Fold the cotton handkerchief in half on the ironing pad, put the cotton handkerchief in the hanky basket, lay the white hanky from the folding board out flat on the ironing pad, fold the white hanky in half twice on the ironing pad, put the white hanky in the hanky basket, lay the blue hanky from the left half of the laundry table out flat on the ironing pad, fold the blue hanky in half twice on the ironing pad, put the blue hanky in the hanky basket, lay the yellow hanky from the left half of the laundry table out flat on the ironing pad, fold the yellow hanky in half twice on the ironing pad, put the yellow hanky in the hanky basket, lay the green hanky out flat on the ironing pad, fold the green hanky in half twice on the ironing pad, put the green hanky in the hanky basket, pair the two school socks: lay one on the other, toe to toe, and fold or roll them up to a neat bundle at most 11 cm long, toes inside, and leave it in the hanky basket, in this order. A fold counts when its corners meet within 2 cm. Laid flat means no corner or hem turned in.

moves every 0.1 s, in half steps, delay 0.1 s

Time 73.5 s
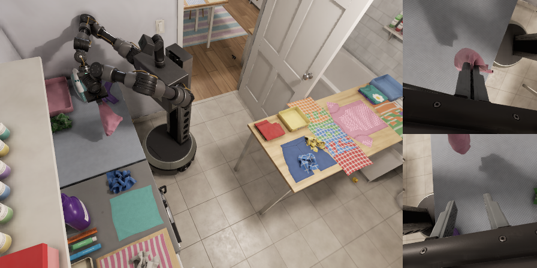C556 R349790523529577443411500454044e329735627 L379764474488597521587500549002e454698451

hold
R498502504 L498498506
hold
R502500501
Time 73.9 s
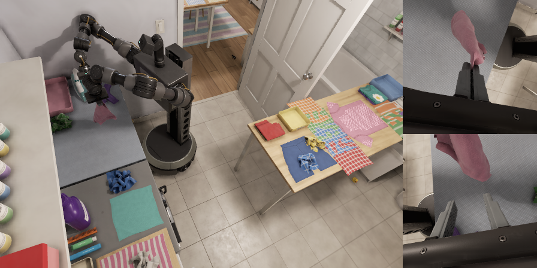C556 R349790523529577444411500454044e329735627 L379765474487596523587499549002e454699449

R505500493
R507500488
R506500485
R505498489
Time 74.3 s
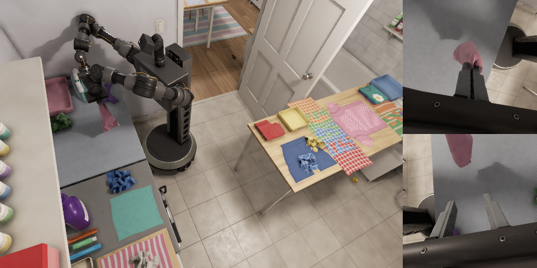C556 R350790521529577443411500454044e328734625 L379765474487597523587500549002e454699449

hold
hold
hold
hold
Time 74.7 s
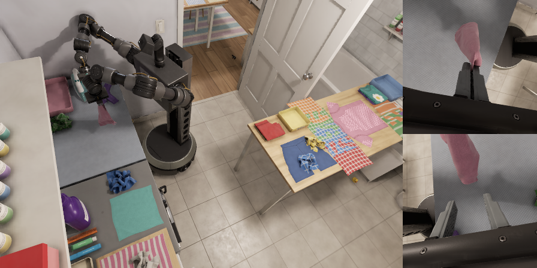C556 R351790521529577443411500454044e328734624 L379765474487597523587500549002e454699449

hold
hold
hold
hold
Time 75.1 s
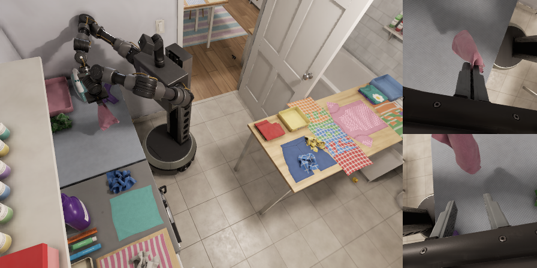C556 R351790521529577443411500454044e328734624 L379765474487597523587500549002e454699449

hold
hold
hold
hold
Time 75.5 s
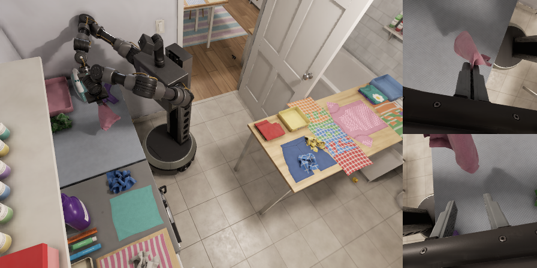C556 R350790521529577443411500454044e328734624 L379765474487597523587500549002e454699449

hold
hold
hold
hold
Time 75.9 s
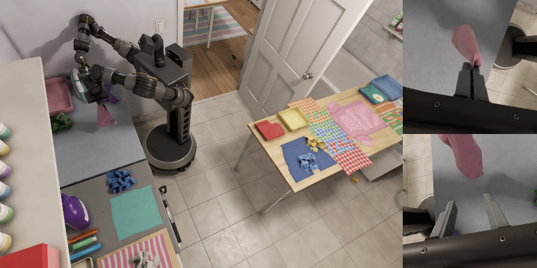C556 R351790521529577443411500454044e328734624 L379765474487597523587500549002e454699449

hold
hold
hold
hold
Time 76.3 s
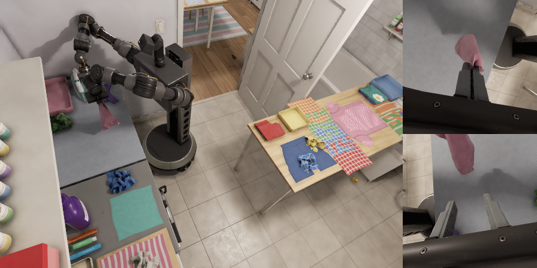C556 R351790521529577443411500454044e328734624 L379765474487597523587500549002e454699449

hold
hold
hold
hold
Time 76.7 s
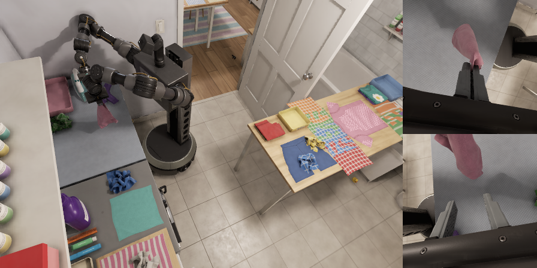C556 R351790521529577443411500454044e328734624 L379765474487597523587500549002e454699449

hold
hold
hold
hold
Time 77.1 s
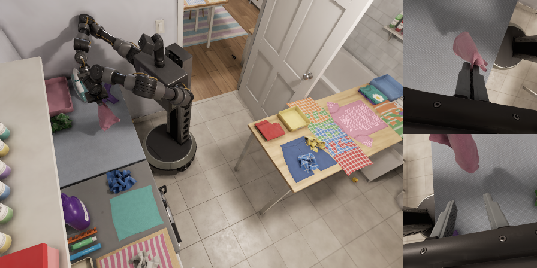C556 R351790521529577443411500454044e328734624 L379765474487597523587500549002e454699449

hold
hold
hold
hold
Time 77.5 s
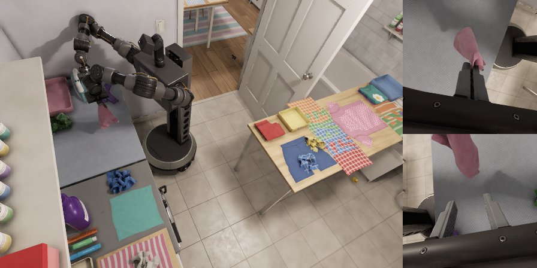C556 R351790521529577443411500454044e328734624 L379765474487597523587500549002e454699449

hold
hold
hold
hold
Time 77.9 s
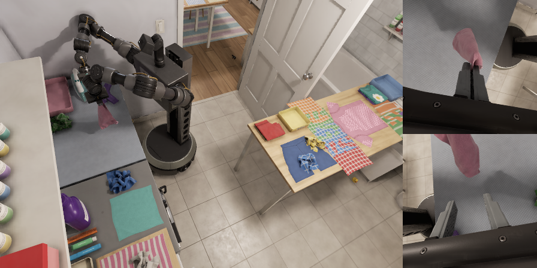C556 R351790521529577443411500454044e328734624 L379765474487597523587500549002e454699449

hold
hold
hold
hold
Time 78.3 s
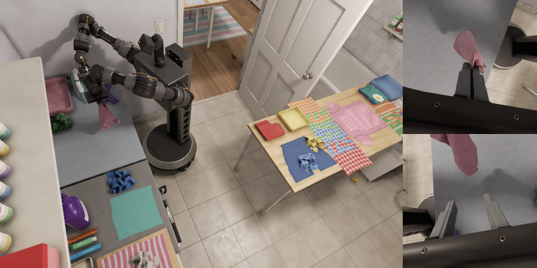C556 R351790521529577443411500454044e328734624 L379765474487597523587500549002e454699449

hold
hold
hold
hold
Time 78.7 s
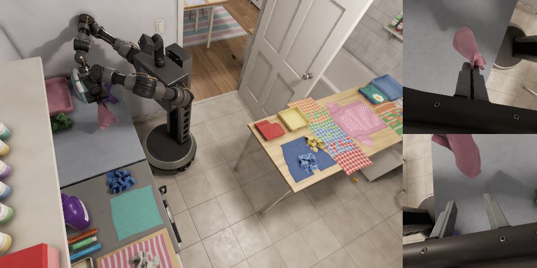C556 R351790521529577443411500454044e328734624 L379765474487597523587500549002e454699449

hold
hold
hold
hold
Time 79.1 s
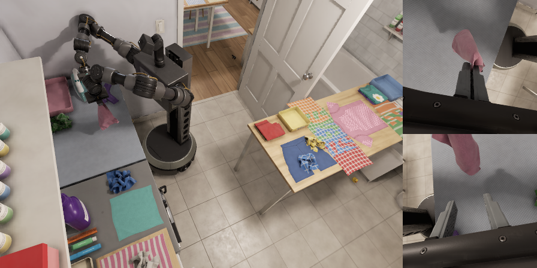C556 R351790521529577443411500454044e328734624 L379765474487597523587500549002e454699449

hold
hold
hold
hold
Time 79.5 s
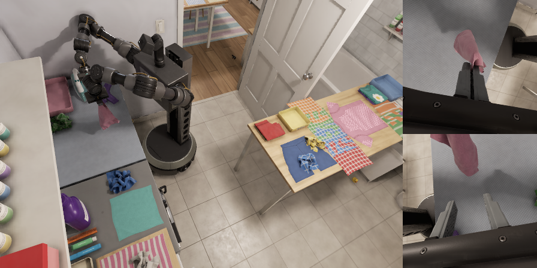C556 R351790521529577443411500454044e328734624 L379765474487597523587500549002e454699449

hold
hold
hold
hold
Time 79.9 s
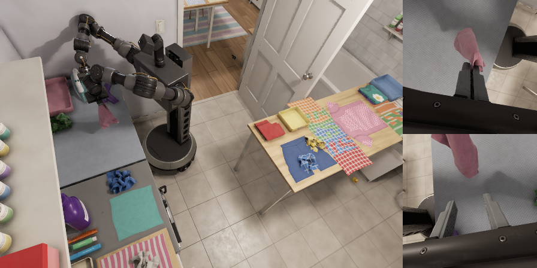C556 R351790521529577443411500454044e328734624 L379765474487597523587500549002e454699449

hold
hold
hold
hold
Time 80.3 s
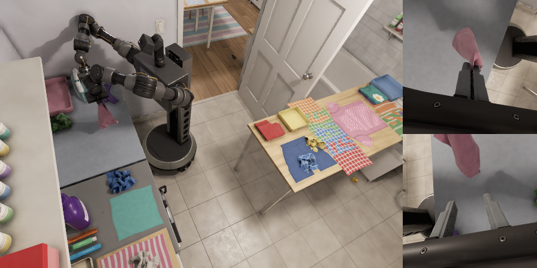C556 R351790521529577443411500454044e328734624 L379765474487597523587500549002e454699449

hold
hold
hold
hold
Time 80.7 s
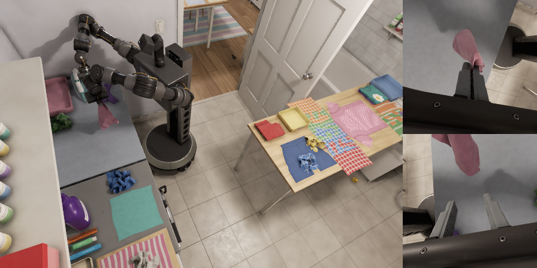C556 R351790521529577443411500454044e328734624 L379765474487597523587500549002e454699449

hold
hold
hold
hold
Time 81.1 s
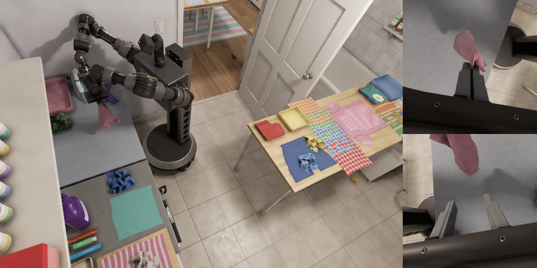C556 R351790521529577443411500454044e328734624 L379765474487597523587500549002e454699449

hold
hold
hold
hold
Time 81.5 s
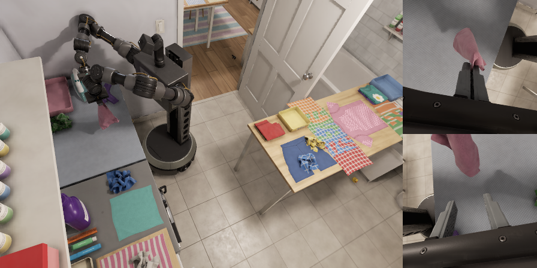C556 R351790521529577443411500454044e328734624 L379765474487597523587500549002e454699449

hold
hold
hold
hold
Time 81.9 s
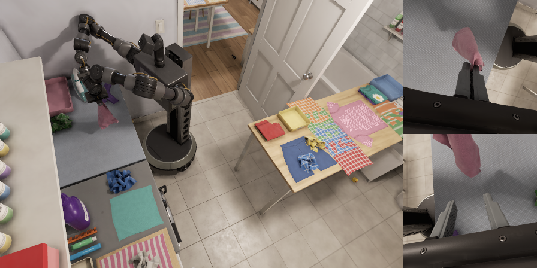C556 R351790521529577443411500454044e328734624 L379765474487597523587500549002e454699449

hold
hold
hold
hold
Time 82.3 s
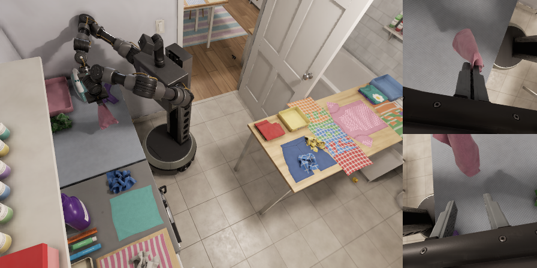C556 R351790521529577443411500454044e328734624 L379765474487597523587500549002e454699449

hold
hold
hold
hold
